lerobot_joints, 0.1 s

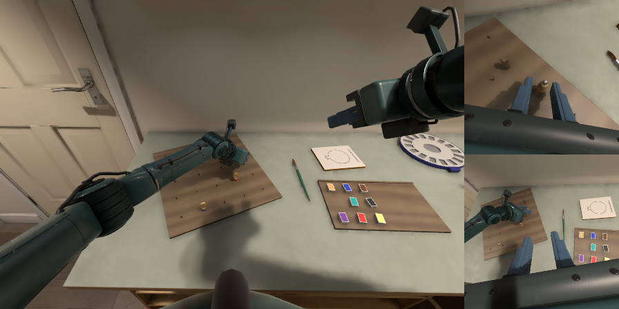R joints 91 66 -62 137 74 -84 56, 424 -197 356, 69 19 -70, 26 -96 0, 30. L joints 61 3 -70 46 51 -38 9, 681 -35 42, 58 -40 -71, -57 -82 0, 29. Torso joints 411. Base. Head 0 41. Camera 113 0 547, 75 0 -66, 0 -100 0
{"right_j1.pos": 90.6, "right_j2.pos": 65.5, "right_j3.pos": -61.5, "right_j4.pos": 137.4, "right_j5.pos": 73.9, "right_j6.pos": -84.2, "right_j7.pos": 55.8, "right_grip.pos": 27, "left_j1.pos": 60.9, "left_j2.pos": 3.1, "left_j3.pos": -69.9, "left_j4.pos": 46.4, "left_j5.pos": 50.6, "left_j6.pos": -37.7, "left_j7.pos": 8.6, "left_grip.pos": 27, "t1.pos": 411.3, "forward.pos": 0.0, "left.pos": 0.0, "turn_left.pos": 0.0, "pan.pos": -0.1, "tilt.pos": 41.2}

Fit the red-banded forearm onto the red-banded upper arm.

{"right_j1.pos": 90.6, "right_j2.pos": 65.5, "right_j3.pos": -61.5, "right_j4.pos": 137.5, "right_j5.pos": 73.9, "right_j6.pos": -84.2, "right_j7.pos": 55.8, "right_grip.pos": 27, "left_j1.pos": 60.8, "left_j2.pos": 1.2, "left_j3.pos": -69.7, "left_j4.pos": 42.2, "left_j5.pos": 51.9, "left_j6.pos": -35.9, "left_j7.pos": 6.1, "left_grip.pos": 27, "t1.pos": 411.3, "forward.pos": 0.0, "left.pos": -0.1, "turn_left.pos": 0.0, "pan.pos": -0.1, "tilt.pos": 41.2}
